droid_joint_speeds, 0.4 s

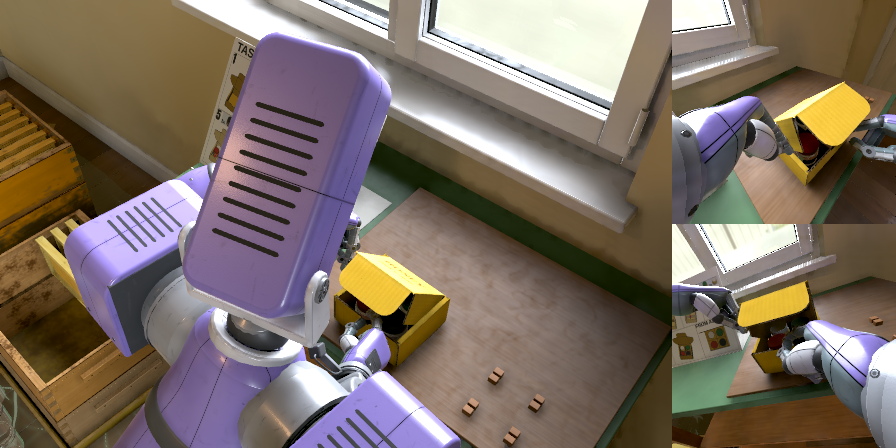R joints 34 22 -66 132 -20 -63 102, 329 119 79, 13 78 -62, 99 -16 0, 0, tips 33 78 94, 29 110 121, 5 40 64, -10 37 59. L joints 27 54 1 122 78 -68 15, 417 208 122, -16 -44 -88, -94 35 0, 0, tips 9 -51 121, 19 -40 121, 6 -45 63, -10 -43 56. Torso joints 413. Base. Camera -141 -379 1071, 47 51 -72, 74 -67 0

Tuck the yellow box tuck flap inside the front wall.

[0.00, -0.15, -0.07, -0.24, -0.12, 0.09, 0.06, 1.00, 0.000, 0.000, 0.000, 0.000, 0.000, 0.000, 0.000, 0.000, 0.000, 0.000, 0.000, 0.000, 0.01, 0.00, 0.00, 0.00, 0.00, 0.00, 0.00, 1.00, 0.000, 0.000, 0.000, 0.000, 0.000, 0.000, 0.000, 0.000, 0.000, 0.000, 0.000, 0.000, -0.002, 0.000, 0.000, 0.000]
